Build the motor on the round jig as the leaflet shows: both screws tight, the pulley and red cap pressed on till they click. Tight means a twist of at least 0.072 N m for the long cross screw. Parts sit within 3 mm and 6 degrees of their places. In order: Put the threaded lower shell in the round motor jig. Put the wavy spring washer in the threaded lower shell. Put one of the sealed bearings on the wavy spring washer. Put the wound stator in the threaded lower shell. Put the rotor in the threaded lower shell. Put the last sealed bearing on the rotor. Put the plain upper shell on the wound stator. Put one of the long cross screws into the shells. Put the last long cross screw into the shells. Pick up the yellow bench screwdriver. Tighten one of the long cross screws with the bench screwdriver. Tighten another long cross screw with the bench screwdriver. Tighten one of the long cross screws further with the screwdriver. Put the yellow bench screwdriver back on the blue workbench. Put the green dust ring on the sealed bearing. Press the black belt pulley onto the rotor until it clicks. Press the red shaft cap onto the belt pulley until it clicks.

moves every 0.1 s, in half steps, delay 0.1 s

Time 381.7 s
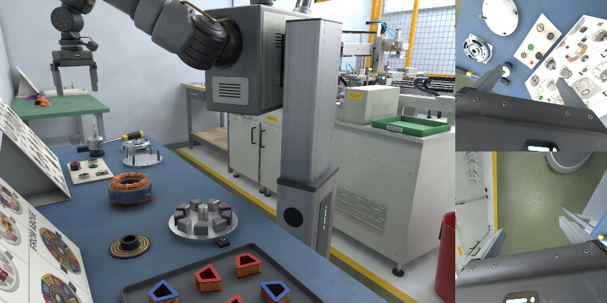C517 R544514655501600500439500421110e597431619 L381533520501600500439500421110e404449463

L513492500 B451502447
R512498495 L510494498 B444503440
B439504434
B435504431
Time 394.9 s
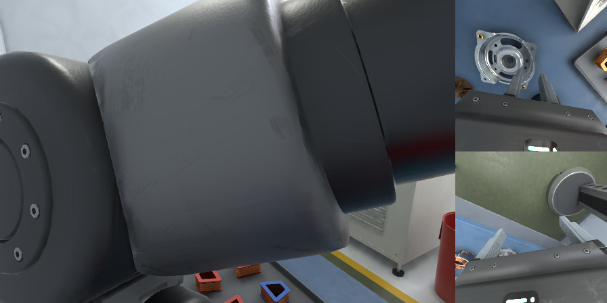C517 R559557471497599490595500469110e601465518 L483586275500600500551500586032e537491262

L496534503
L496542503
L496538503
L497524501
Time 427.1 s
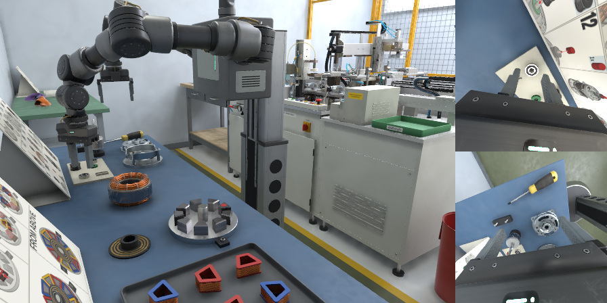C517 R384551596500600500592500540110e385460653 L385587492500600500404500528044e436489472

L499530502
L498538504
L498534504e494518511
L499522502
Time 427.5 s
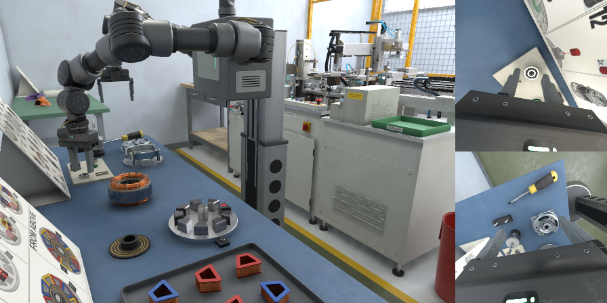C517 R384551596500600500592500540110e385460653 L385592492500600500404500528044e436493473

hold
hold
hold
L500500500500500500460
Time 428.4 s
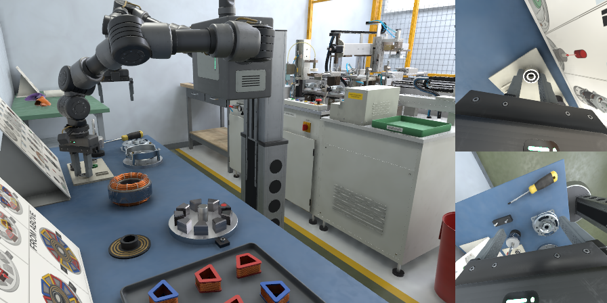C517 R384551596500600500592500540110e385459652 L384595492500600500404500527030e435494474

hold
L500500500
hold
L500500500
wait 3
L502474501
L507448508
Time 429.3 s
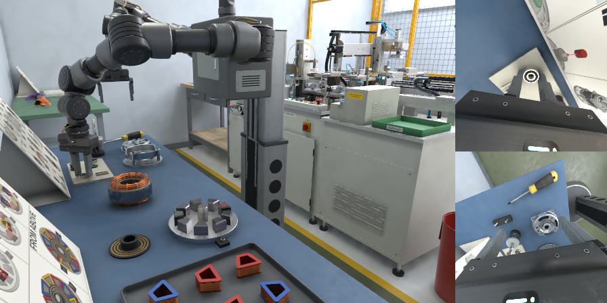C517 R384551596500600500592500540110e385459652 L385595492500600500404500528030e435493474

L523432525
L545438548
L559452564
L568466573
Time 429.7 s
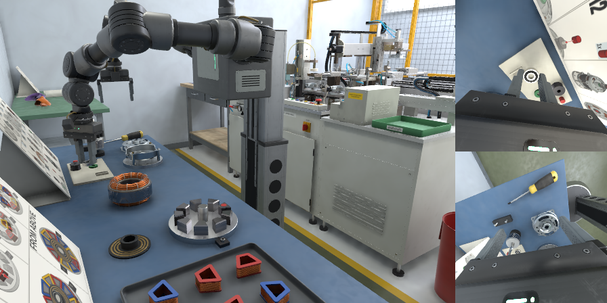C517 R384551596500600500592500540110e385459652 L390583499500600500404500527030e438484470

L569478576e503476504
L571482577
L571486577
L571490580
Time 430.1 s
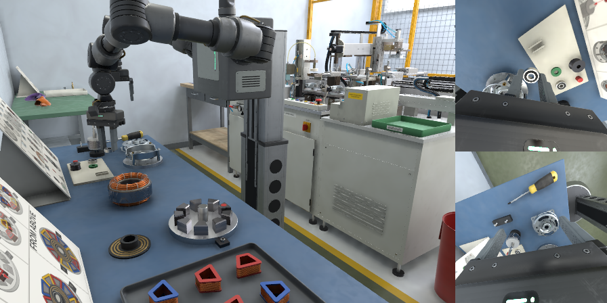C517 R384551596500600500592500540110e385460653 L404578514500600500404500527030e438480472

L571498577
L567504575
L555508560
L541508543
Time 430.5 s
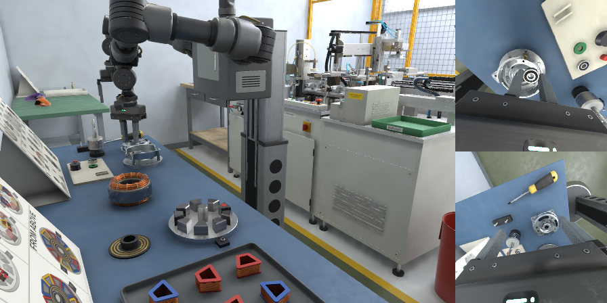C517 R384551596500600500592500540110e385460653 L416577527500600500404500527030e435481477

L523506525
hold
hold
hold
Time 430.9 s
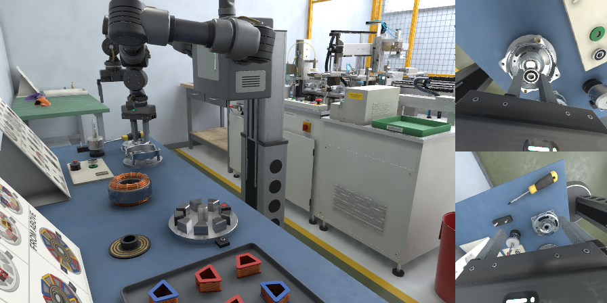C517 R384551596500600500592500540110e385460653 L422579533500600500404500527030e434483480

hold
hold
hold
L501520498e497510501
L501540498e495526502
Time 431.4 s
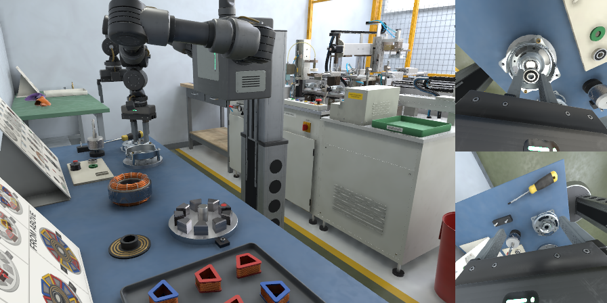C517 R384551596500600500592500540110e385460652 L422580533500600500404500527030e434483480

L503548499e495534502
L500540500502498501500e497532501
L500532500
L500524500
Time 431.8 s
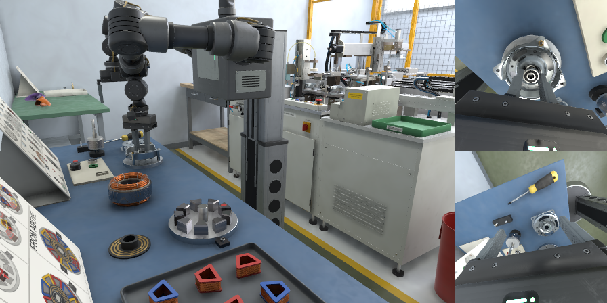C517 R384551596500600500592500540110e385460652 L422588533500600500404500527030e433489481

L501514498
hold
L500500500
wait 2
L500500500
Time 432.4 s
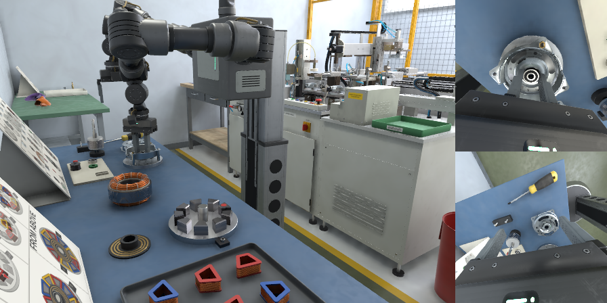C517 R384551596500600500592500540110e385460652 L422590533500600500404500527030e433491481

L500500500500500500513
hold
hold
hold
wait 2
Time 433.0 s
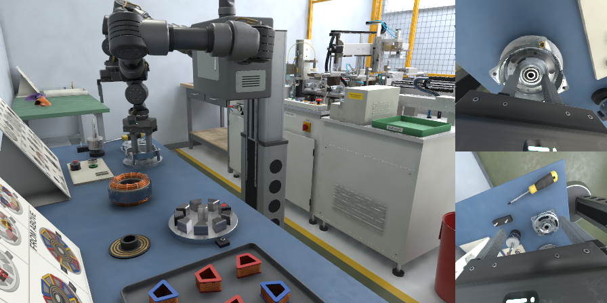C517 R384551596500600500592500540110e385460652 L422590533500600500404500527043e433491481

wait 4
L500472500
L501444494500498500507
L505434469500484500500
L512444441500468500500
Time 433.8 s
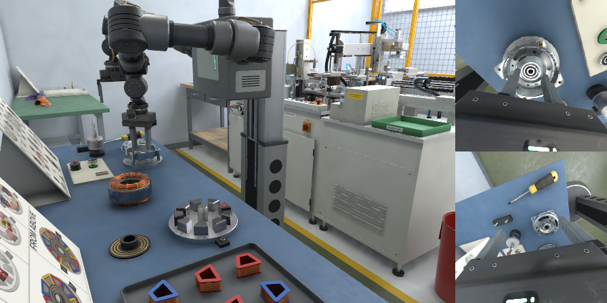C517 R384551596500600500592500540110e385460652 L422582531500600500403500523050e434485478

L519466411500452500500
L520488396500444500500e549488409
L521502389501440498500e557498408
L521504389501438498500e563500409
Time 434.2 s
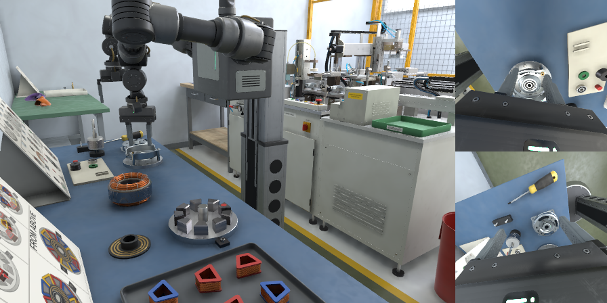C517 R384551596500600500592500540110e385459652 L426578512500600501401500487050e444482460

L523504390498438499500
L524502388498440499500
L523502390500440500500
L521502389500440500500
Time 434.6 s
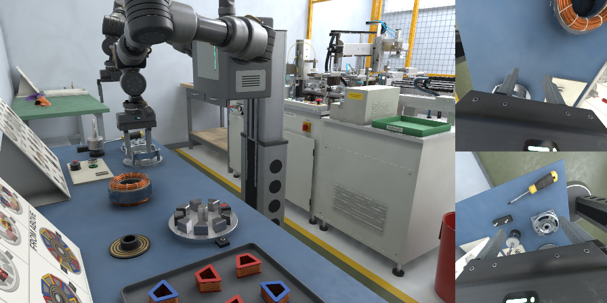C517 R384551596500600500592500540110e385459653 L430578492500600500413500452050e455482447

L520506391500440500500
L520508396498442499500e572506447
L517512414498452499500e559506460
L512512438500466500500e543506473
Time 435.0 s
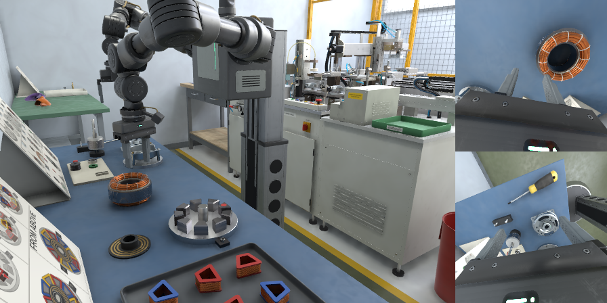C517 R384551596500600500592500540110e385460653 L434580469500600500442500418050e473484431

L507508465500482500500
hold
hold
hold
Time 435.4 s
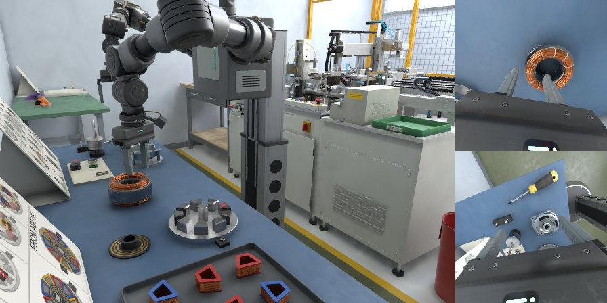C517 R384551596500600500592500540110e385459652 L435581465500600500449500414050e477485429

hold
hold
hold
L507516499
L513532500
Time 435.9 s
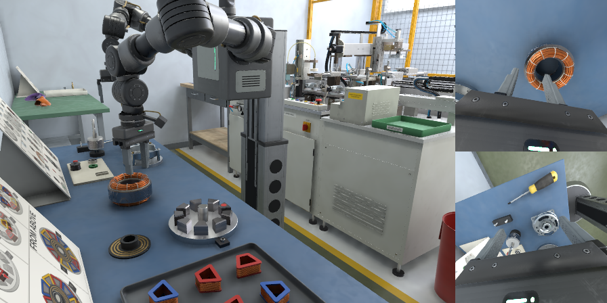C517 R384551596500600500592500540110e385459652 L435581465500600500449500414050e477485429

L512544499
L504546500
L500546500
L501542503
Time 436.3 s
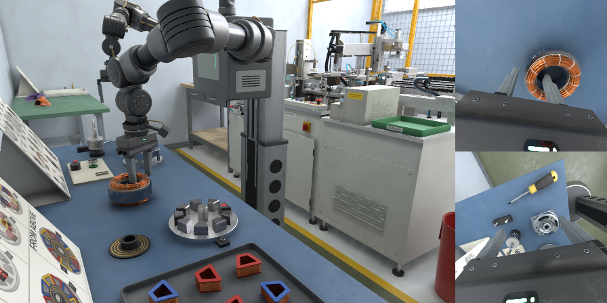C517 R384551596500600500592500540110e385459652 L437590465500600500449500414050e476492429

L500526500
hold
hold
L502500501
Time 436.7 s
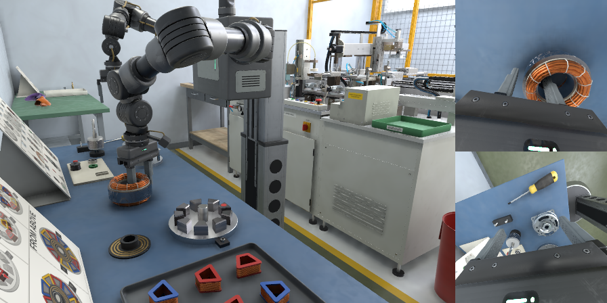C517 R384551596500600500592500540110e385459652 L437594465500600500449500414050e476495429

L502500501500500500460
L500500500500500500460
L500500500500500500460
L500500500500500500461
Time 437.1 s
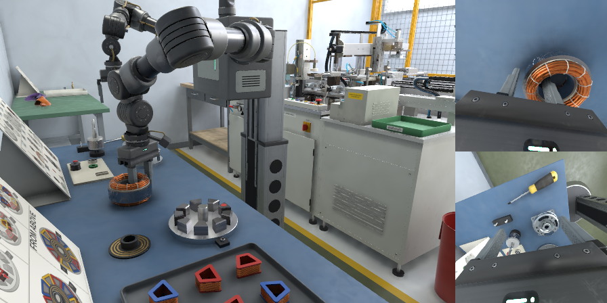C517 R384551596500600500592500540110e385459652 L437594465500600500449500414039e476495429

hold
L500500500500500500500
hold
hold
L499486502
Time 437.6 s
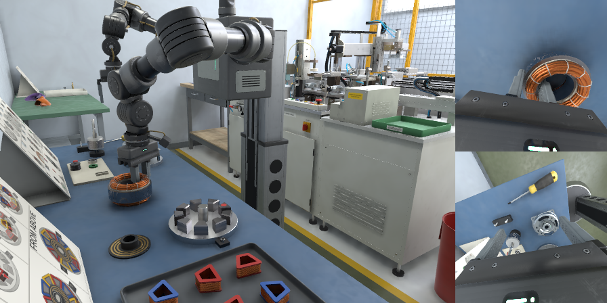C517 R384551596500600500592500540110e385459652 L437594465500600500450500414028e476495429

L499470502
L498448508
L496430516e498450504
L493416544495502504500e480440517
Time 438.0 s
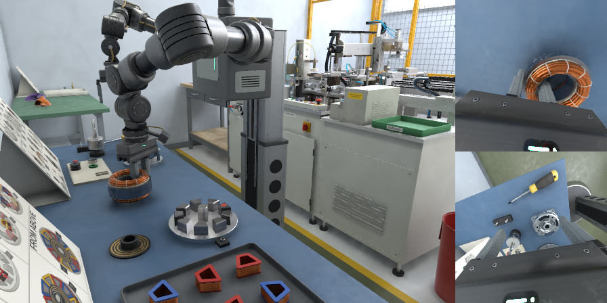C517 R384551595500600501592500540110e385460652 L437588466502600502449503414028e476490429

L492424572494504503500
L487444595495506504500
L485466607496508503500
L485474612496508503500
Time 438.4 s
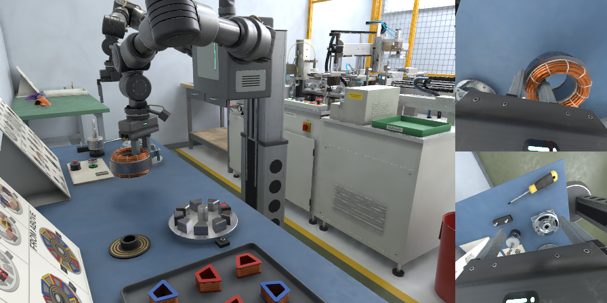C517 R384551596500600501592500540110e385459652 L435578482501600501447502415028e466484436

L488476615496508503500e415478578
L489476613496506503500e419486582
L488476615496506503500e422486590
L489482613498506504500e428488600
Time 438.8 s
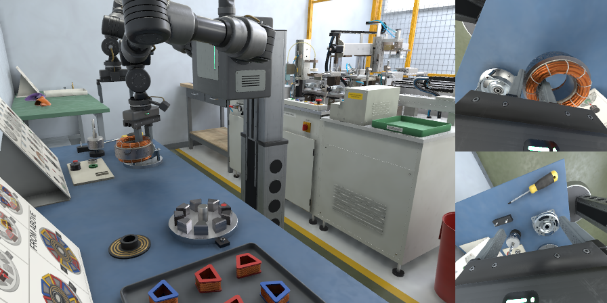C517 R384551596500600501592500540110e385459652 L432575505501600501443502418028e450483452

L489488613498508504500e432488606
L489492609e439494606
L489496605496506503500e445500607
L491500592e456506594
